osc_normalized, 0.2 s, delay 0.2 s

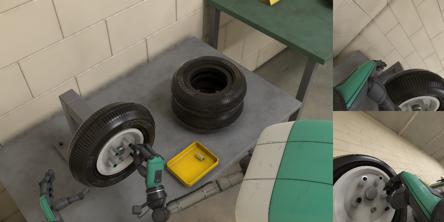R 581 -90 256, 99 -17 -1, -10 -63 77, 1, tips 7 38 122, 25 57 125, 5 51 123, -10 43 56, -22 42 51. L 647 126 274, 19 -98 -1, -98 -19 1, 96, tips 15 21 118, 21 -115 119, 4 -115 120, -13 -116 117, -28 -113 96. Base. Camera 25 358 1208, 45 -50 -74, -77 -64 -4

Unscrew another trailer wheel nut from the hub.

[-0.001, 0.004, -0.003, -0.689, 0.115, -0.009, 1.00, 0.000, 0.000, 0.000, 0.000, 0.000, 0.000, 0.000, 0.000, 0.000, 0.000, 0.000, 0.000, 0.000, 0.000, 0.000, 0.000, 0.000, 0.000, 0.000, 0.000, 0.000, -1.00, 0.000, 0.000, 0.000, 0.000, 0.000, 0.000, 0.000, 0.000, 0.000, 0.000, 0.000, 0.000, 0.000, 0.000, 0.000, 0.000, 0.000, 0.000]
